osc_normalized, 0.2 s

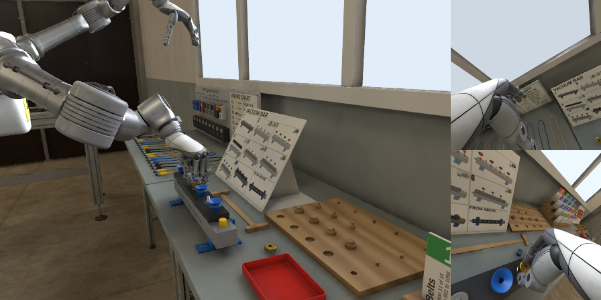R 500 -418 97, 2 0 -100, 47 -88 1, 12, tips 15 30 134, 17 69 136, 7 48 68, -11 46 60. L 674 -30 506, 0 0 -100, -100 0 0, 104, tips 9 10 133, 25 -112 135, 6 -113 135, -11 -113 131. Camera 85 -1242 415, 51 82 -24, 84 -54 -5

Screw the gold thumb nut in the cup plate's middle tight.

[0.000, 0.000, 0.000, 0.000, 0.000, 0.000, 0.74, -0.001, -0.067, 0.015, -0.011, 0.082, 0.021, 0.000, 0.000, 0.000, 0.000, 0.000, 0.000, 0.000, 0.000, 0.000, 0.000, 0.000, 0.000, -1.00, 0.000, 0.000, 0.000, 0.000, 0.000, 0.000, 0.000, 0.000, 0.000, 0.000, 0.000, 0.000]
